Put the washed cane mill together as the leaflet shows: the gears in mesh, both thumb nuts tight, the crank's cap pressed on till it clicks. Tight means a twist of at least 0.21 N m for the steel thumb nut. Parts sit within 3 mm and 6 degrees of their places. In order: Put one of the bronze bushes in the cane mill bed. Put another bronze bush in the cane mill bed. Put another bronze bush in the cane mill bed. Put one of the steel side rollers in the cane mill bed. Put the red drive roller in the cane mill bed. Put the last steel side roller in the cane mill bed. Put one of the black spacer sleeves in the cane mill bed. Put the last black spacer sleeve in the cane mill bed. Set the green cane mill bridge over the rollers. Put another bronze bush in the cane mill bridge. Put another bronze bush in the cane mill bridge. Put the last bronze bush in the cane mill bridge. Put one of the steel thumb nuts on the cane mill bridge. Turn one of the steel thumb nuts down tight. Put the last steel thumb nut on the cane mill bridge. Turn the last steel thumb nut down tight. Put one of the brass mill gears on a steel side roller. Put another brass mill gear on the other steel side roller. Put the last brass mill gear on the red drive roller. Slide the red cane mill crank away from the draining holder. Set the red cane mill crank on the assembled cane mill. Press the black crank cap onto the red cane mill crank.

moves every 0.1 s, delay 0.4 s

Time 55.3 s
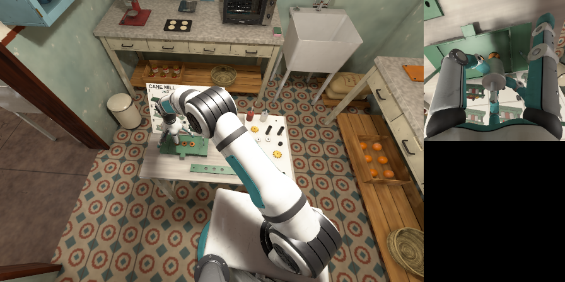C560 R453714378500600499466501594036t500474633i599468641m514521633r485521633l411471645e503585318

R501501499
R501503498
R501504498
R501504499
R501503499
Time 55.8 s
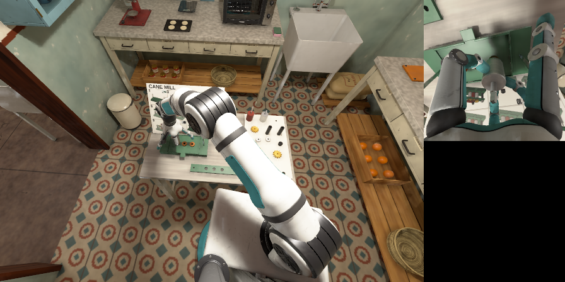C560 R453716378499600498466501594036t500474633i599468641m514521633r485521633l411471645e503587318

R501500499
hold
hold
R501499499t500506496m496495497r504495497
Rt500500501i501500500m500499500r500499500
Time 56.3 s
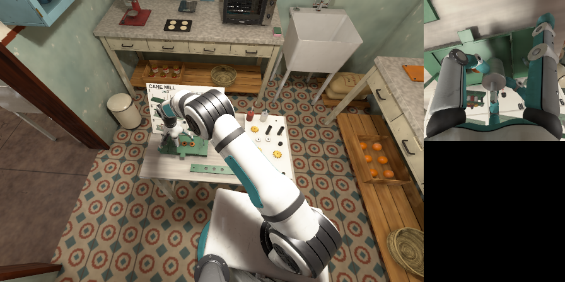C560 R453719378499600498466501594036t500474633i599468641m514521633r485521633l411471645e502589319

R501498499t500499500m500501500r500501500
Rm500501500r500501500
Rt500500499r500501500
Rt500499499i499500501m500501499
Rt500496499i500500501m503505499r497504499l498500499
R501497498t500491504i507497495m506509504r495507504l488496494
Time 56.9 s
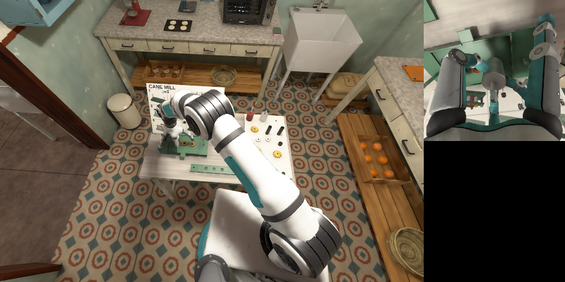C560 R453719378499600498466501594039t500472634i599468641m515522634r484522633l411471645e502589319

R501491498t500489508m507509508r494509508l484495491
R501484499t500492509i511496491m506508510r494508510l485495490
R502473499t500497506l489497492
R504463498i507498494l491497492
R508455499t500500501i504499496
R514453499m500499500l497499497
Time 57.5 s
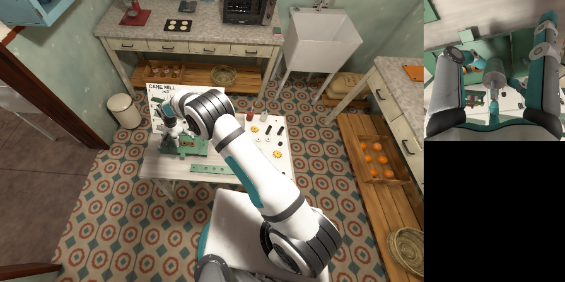C560 R453716378499600499466501594063t500460640i605466636m522532640r477531640l397466637e503587318

R522454499t500500499i502499498l496499496
R529457499t500499500l496499496
R535462500
R540468501l496499496
R544474503l496499496
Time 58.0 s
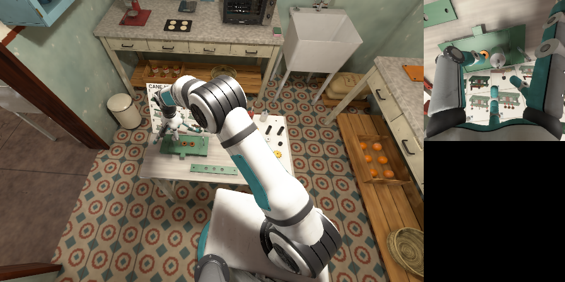C560 R457695378499600499466501594066t500460643i610465632m524534643r476534643l391464633e510570313

R547478504
R549483505
R549488506
R550492508
R550495510500501499500
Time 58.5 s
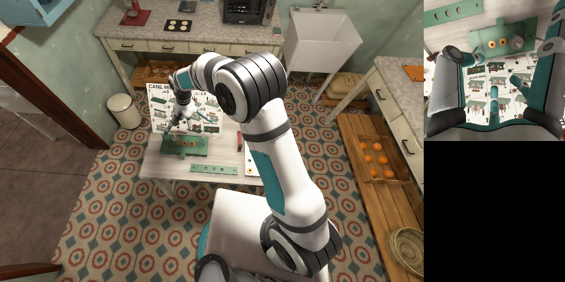C560 R479677380499600499466501594067t500459643i613463629m524533643r476534643l391465632e524555308

R550498511500503499500
R549500512500505499500
R549502514500508499500
R548504516500510499500
R547507518500512500500
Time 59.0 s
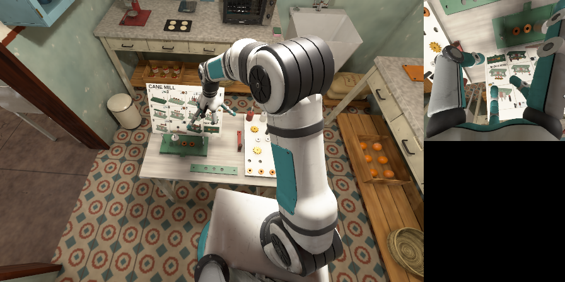C560 R506673385499600498467501594067t500459643i613463629m524533643r476534643l391465632e536550308

R546509520501514500500
R544512522501516499500
R541514524501518499500
R538517526501521499500
R536520528501522499500
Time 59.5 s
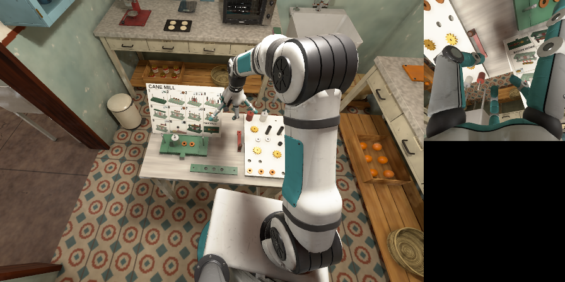C560 R535676395499600498488501599067t500459643i613463629m524533643r476534643l391465632e547553314

R531525530501522499500
R526529530501523499500
R520534528501521499500
R514538525501518500500
R508539518501514500500
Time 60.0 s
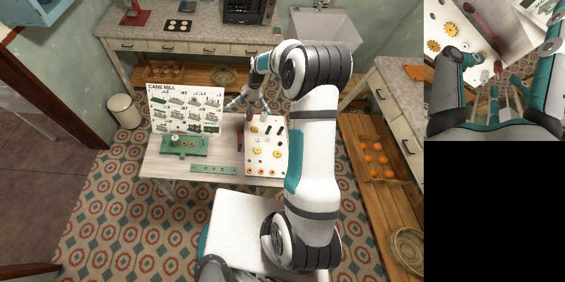C560 R554686409500600499523501597067t500459643i613463629m524533643r476534643l391465632e555568327

R504537511501509500500
R501528505502504500500
R500518501
R500508499501500500500
hold
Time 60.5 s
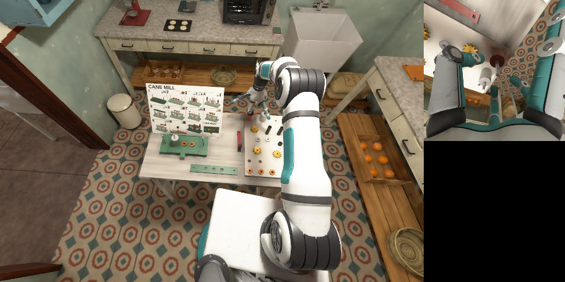C560 R562706423500600499555501584067t500459643i613463629m524533643r476534643l391465632e558591337

hold
hold
hold
hold
hold
R501506497500506500500t500503496m498497496r502497496
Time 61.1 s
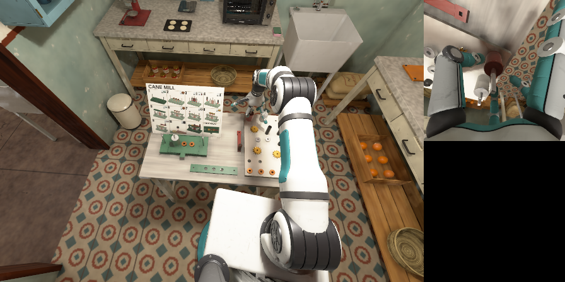C560 R562714424500600500556500583067t500459643i613463629m524533643r476534643l391465632e558594339

R500514496500511500500t500505494m497496494r503496494
R500518497500508500500m497496494r503496494
R500517499t500504495m498497494r503496494
R501512499m497496495r503496495
R501507499t500503497m497496496r503496496
R501503498t500502498m497496498r503496498
Rt500502498m498497499
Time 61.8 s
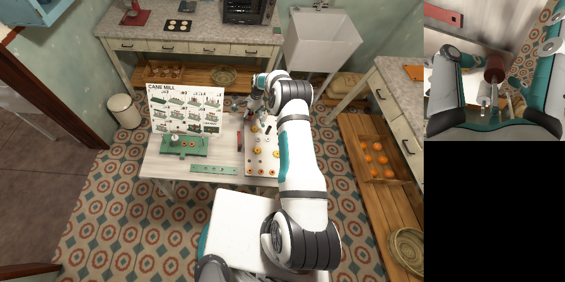C560 R562722423500600500565500576053t500465636i613463629m520528635r480528635l391465632e558599340

Rt500503499m497496500r503496500
Rt500503499m497496500r503496500
Rt500504500m500499500r503496500
Rr500500499
Rt500502500m500501499
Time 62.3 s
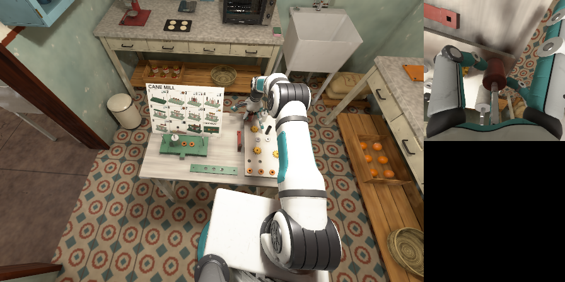C560 R562723423500600500565500576044t500468633i613463629m517523633r483523633l391465632e558601340

Rt500503498m497497498r502497498l497499497
Rt500507496i497501502m495493496r505492496l499499499
Rt500509495i494502506m494491495r507491495l503501502
Ri492503507l505501504
Ri493502506m495493496l506502505
Ri494502504l504501503
Ri495502504
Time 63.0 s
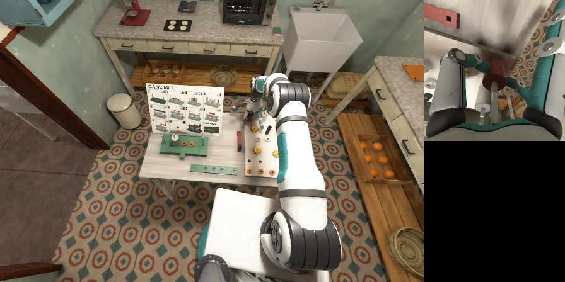C560 R562724423500600500565500576037t500473632i609464633m516521632r485521632l392465633e558601340

Rl502501501
hold
Rm494494496l502501502
Rl505501503
hold
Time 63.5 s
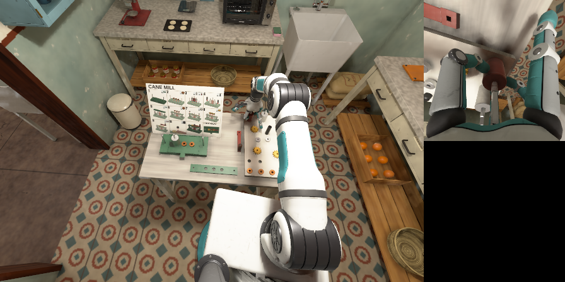C560 R562724423500600500565500576037t500473632i599468640m516521632r485521633l400467640e558601340

Rl502501501
Rl502501501
hold
Rl503501501
hold
Rl503501501
Rl504501502
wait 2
R501494499
R501489499
R501482499t500509495m494493495
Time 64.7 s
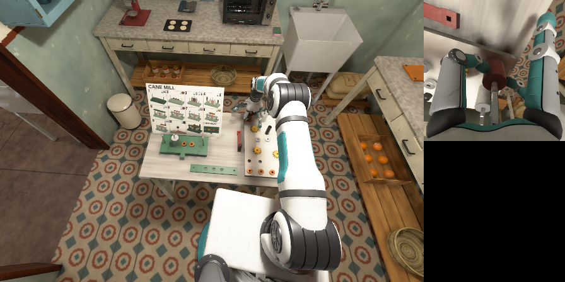C560 R562723423500600500565500576037t500473632i600468640m516522632r485521633l410471645e558601340

R501475499t500510493m493492494r507492494
R501467498t500511492m493491493r508491493
R502463493m492491493
R505464481
R505467470
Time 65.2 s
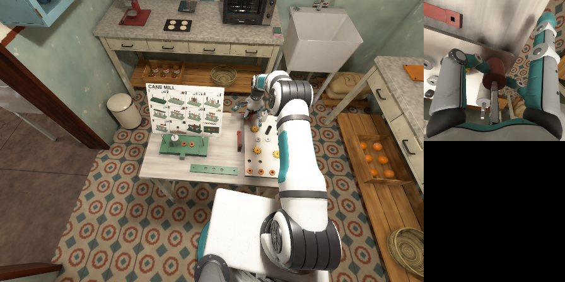C560 R562718423500600500565500576037t500473633i600468640m516522633r485521633l411471645e558596339

R500471463
R492475460
R483479461499499500500
R476481464
R471483467
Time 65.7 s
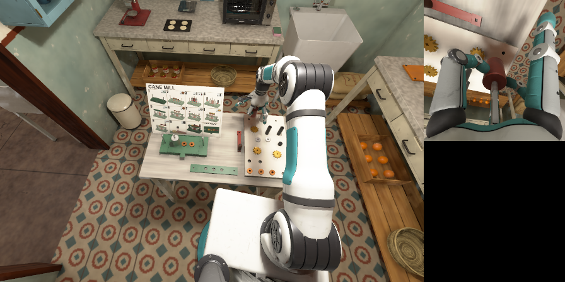C560 R563700411500600501565499576037t500474632i600468640m515522633r485521633l411471645e558574330

R466484471
R463486475500499500500
R461487478
R459489481
R457491483
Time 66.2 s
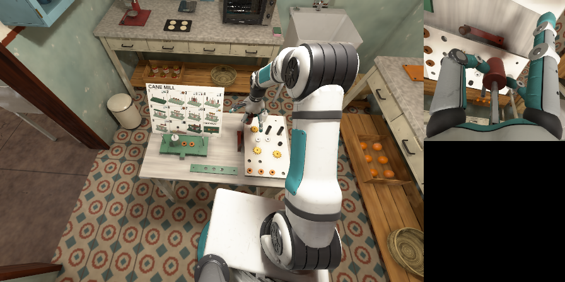C560 R549691393500600500564500577037t500474632i600468640m515522633r485521633l411471645e552558319

R456492486
R456493487
R456495489499499501500
R456497491
R455500492
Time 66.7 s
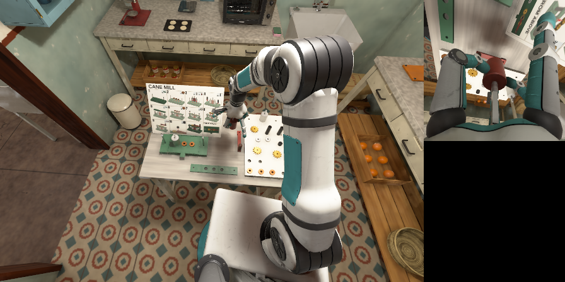C560 R522687383501600500564499577037t500474632i600468640m515522633r485521633l411471645e541552312

R455502493
R455503494
R456506495
R457511496
R458516497
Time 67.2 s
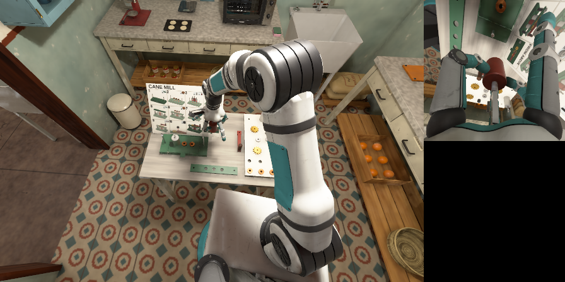C560 R499688379501600500563500578037t500474632i600468640m515522633r485521633l411471645e529555311

R462521498501499501500
R468526499
R477531499
R485532499
R493525499
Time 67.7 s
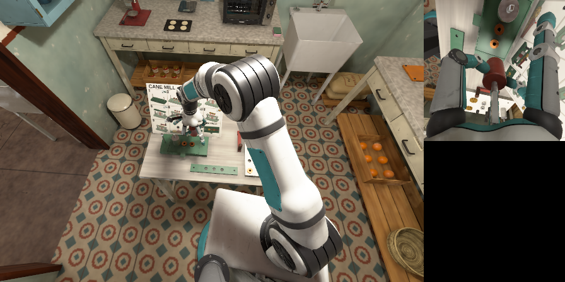C560 R476697378501600500563500578037t500474632i600468640m515522633r485521633l411471645e516565314

R498515499
R500505499
R501500498500500500500
hold
hold
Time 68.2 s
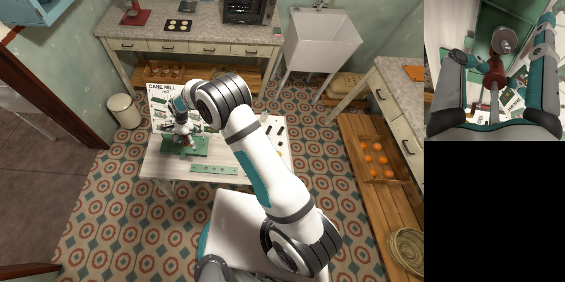C560 R468712378500600500562500578037t500474632i600468640m515522633r485521633l411471645e510577318

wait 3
R495497498501501501500
R490498496501503501500
R492499496500502501500
R497500498
R500500499
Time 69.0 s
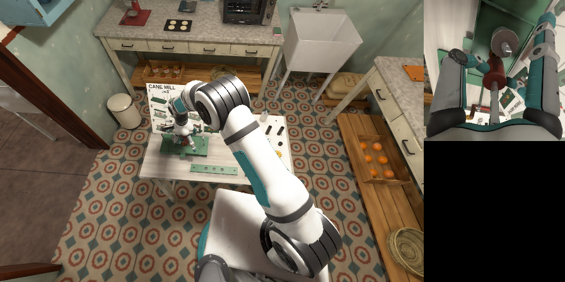C560 R467713378500600500563500578037t500474632i600468640m515522633r485521633l411471645e509578318

R501501499
R501501498
R501502498
R500503499
R500503499
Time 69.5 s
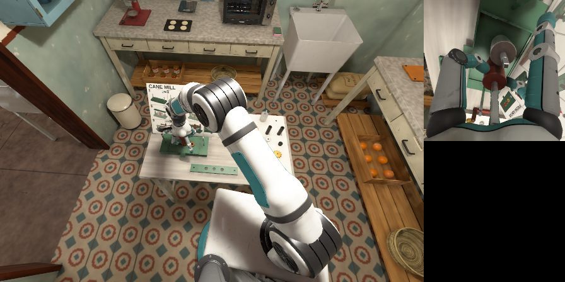C560 R464715377499600500564501577037t500474632i600468640m515522633r485521633l411471645e508580318

R501503499
R501504499
hold
hold
hold
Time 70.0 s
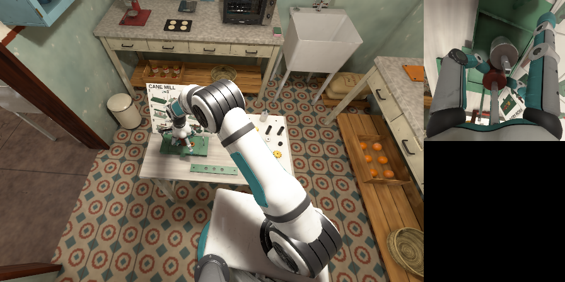C560 R464718377499600500564501577037t500474632i600468640m515522633r485521633l411471645e507582319

R501498499t500509495m494493495r506493495
Rt500503498m498497498r502497498
Rt500499500m500501500r500500501
Rr500501500
R501498498t500499500m500501500r500501500
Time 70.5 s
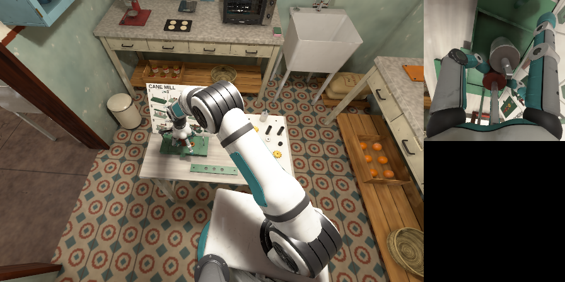C560 R464719377499600500564501577037t500474632i600468640m515522633r485521633l411471645e507583319

R501498498r499501499
Rt500497499m502502499r498502499
R501497499t500493503i504499497m504505502r495506502l492497496
R501491499t500490507i508497493m506508506r494508506l487496492
R501484498t500491510m507509510r493509510l484495489
R502473499i506498495m505506508r496506508l485495489
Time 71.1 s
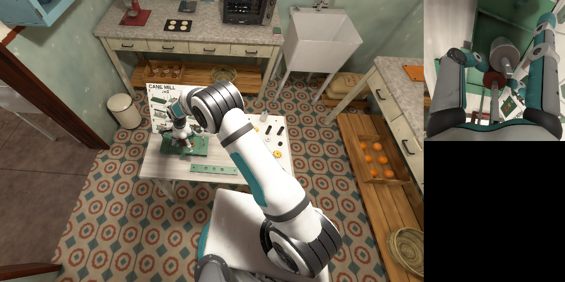C560 R464719377499600500564501577041t500471633i600468640m516523633r484523633l411471645e507583319

R504462500i505498496l490497493
R509454502t500499501i510497491l494498496
R515452504500499500500t500500499i509497492l496499496
R522453507500498500500t500500499
R527456509500497499500i504499496
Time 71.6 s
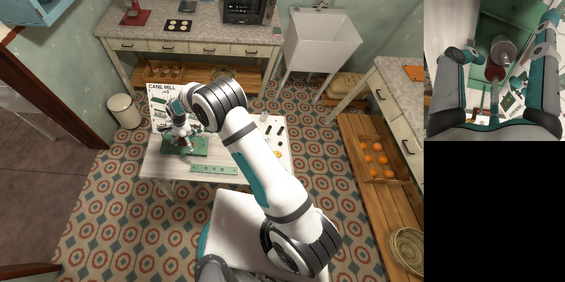C560 R465707377499600500564500577066t500460643i604466637m524534643r476533643l392465633e510575316

R533461511500496499500t500499501i503499497l496499496
R537466513499496500500i503499497l496499496
R542472514499496500500i503499497
R544477515500495499500i504499497
R546481516500495499500i503499497
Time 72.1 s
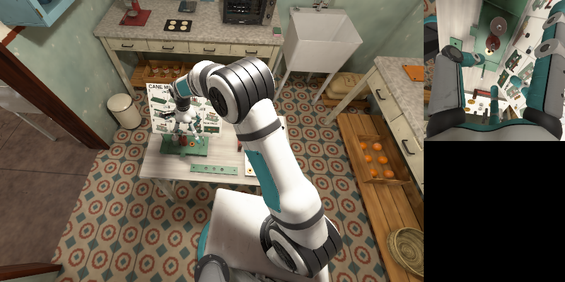C560 R475685381499600501561500579066t500460642i610464632m525534643r476533643l391465633e520559311

R547485516500495499500i502499498
R548490517500495499500
R549493517500495500500
R549496517500495500500
R549499517500495499500
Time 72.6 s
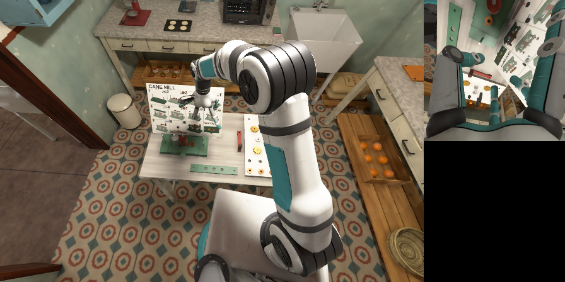C560 R499672390499600500554501584067t500459643i613464629m525534643r476533643l391465633e533553311

R549502517501495499500
R549505517501495499500
R549508516500495500500
R548510517500495500500
R547514516500495499500
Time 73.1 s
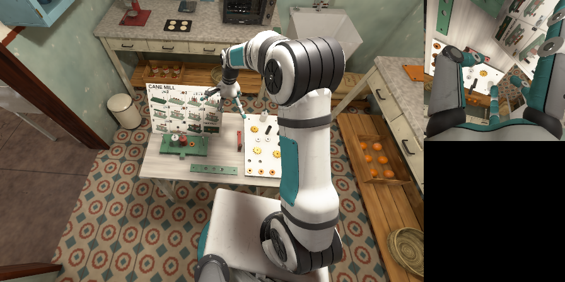C560 R526670400499600500545500589067t500459643i613463629m525534643r476533643l391465633e544555315

R546517516501495499500
R545520515501496500500
R543523514500496500500
R541527514500496499500
R538531513501496499500
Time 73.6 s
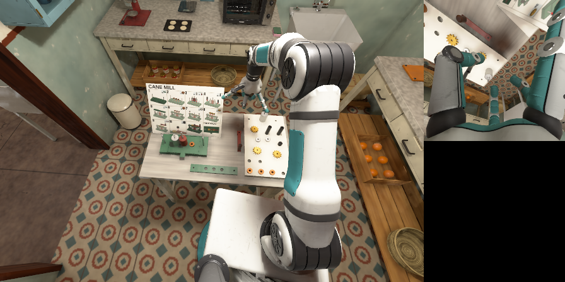C560 R552677410500600499536501593067t500459643i613463629m525534643r476533643l391465633e555563323

R534536511501496500500
R529539510501497500500
R521540507501498499500
R514537503
R508528501501499500500
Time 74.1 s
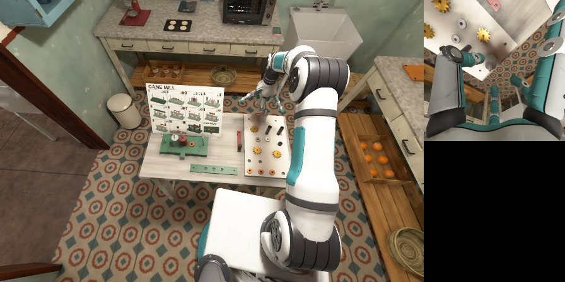C560 R575692419500600499528501596067t500459643i613463629m525534643r476533643l391465633e565579333

R503518500
R501509499
hold
hold
hold
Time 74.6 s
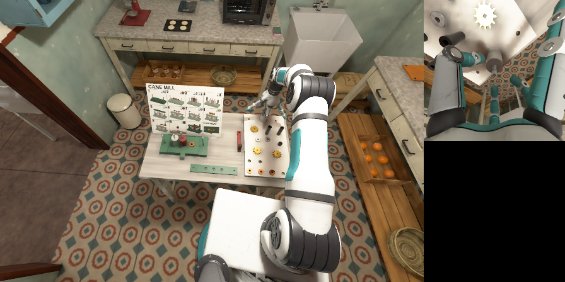C560 R583713422500600500525500597067t500459643i613463629m525534643r476533643l391465633e569594337

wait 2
R500507498500501500500t500503496m498497496r502497496
R499515497500502500500t500505494m497496494r503496494
R499518497500502500500m497496494
R500516499t500505495m497496494r502497494
R501513499m497496495r502496495
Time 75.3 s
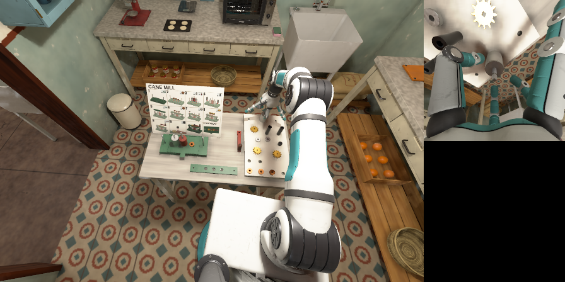C560 R583716422500600500526500597063t500461641i613463629m523532641r477531641l391465633e569595338

R501508499t500503497m497496496r503496496
Rt500502498m497496498r503496498
Rt500502498m497496499r503497499
Rt500502499m497496500r503496500
Rt500503499m497496500r503496500
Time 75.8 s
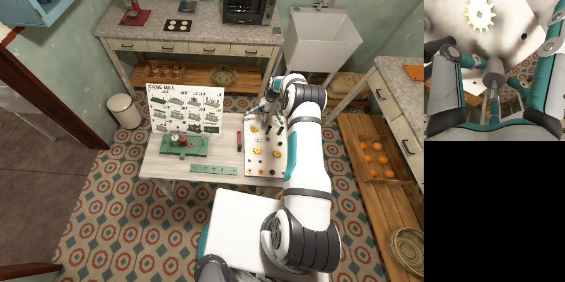C560 R583723422500600500527500596050t500467635i613463629m519526633r481526634l391465633e569601339

Rt500503500m499500500r500499500
Rt500503499m500501499r500500499
Rt500502500
Rt500504500
Rt500505500
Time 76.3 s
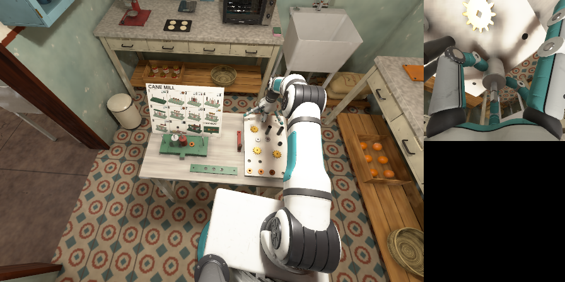C560 R583723422500600500527500596040t500470633i613463629m516522633r484522634l391465633e569602339

Rt500501500
Rt500503497i498501502m498496498r503495497l497499498
Rt500508494i496502504m495492495r506492494l501500500
Rt500512492i493502506m493490494r508489493l504501503
Rt500511493i493502506r507491494l506502505
Ri494502505r507491494l506502505
Ri494502505l506502505
Ri494502505l506502504
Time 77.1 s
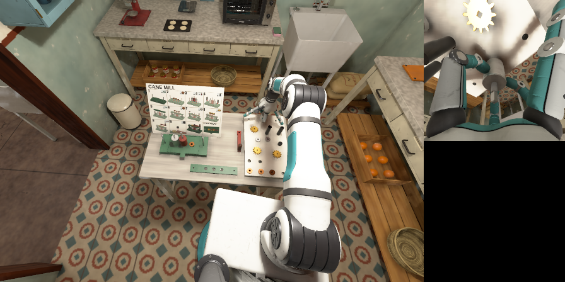C560 R583723422500600500527500596037t500474632i611464631m516522631r484522632l391465633e569602339

Rt500510494m494493496r506492495l506502504
Rt500508496m496495497r504493497
Rl505501503
Rr505493496l504501502
Rt500508495
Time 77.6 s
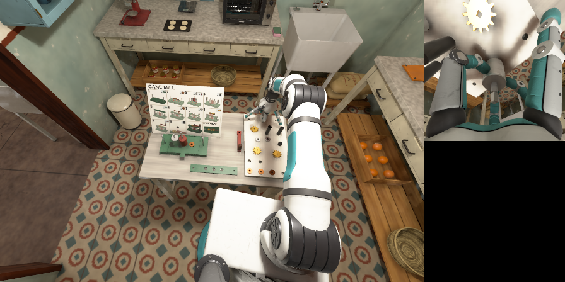C560 R583723421500600500527500596037t500474632i601467639m516521632r484522632l400468640e569602339

Rl502501501
Rl503501501
hold
Rm495495496l503501501
Rl503501501
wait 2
R501494498
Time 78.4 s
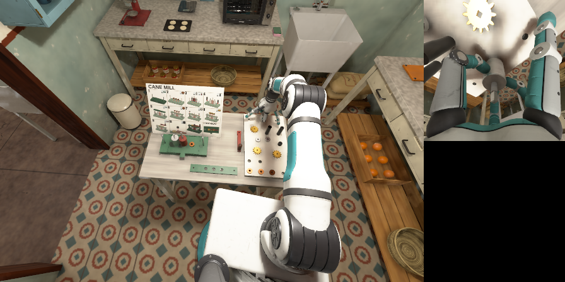C560 R583723422500600500527500596037t500474632i600468640m515522632r484522633l411471645e569602339

R501489498
R501481499m495494496
R500476499t500510493m495493495r506492494
R498468499t500511493m494492495r507491494
R494465496t500511492m494492494r507490493
R485464492500499500500
R475466487500498500500
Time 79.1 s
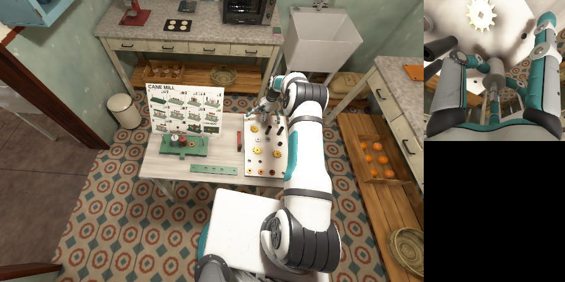C560 R583718421500600500527500596037t500474632i600468640m515522632r484522633l411471645e569596338

R467468484500497500500
R464471483499497500500
R462474483499497500500
R462475482500497500500
R462477481500497501500
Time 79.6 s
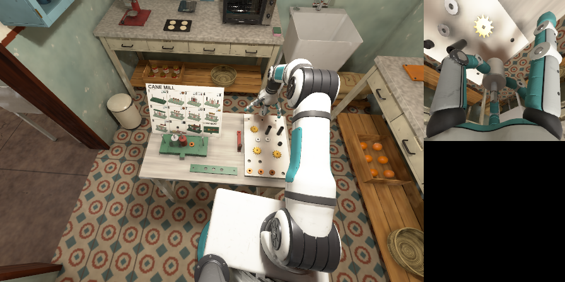C560 R574701418500600501525499597037t500475632i600468640m515522632r484522633l411471645e563579332

R461478481500497501500
R460480481499497500500
R459482481499497500500
R459484481500497501500
R459485480500497501500
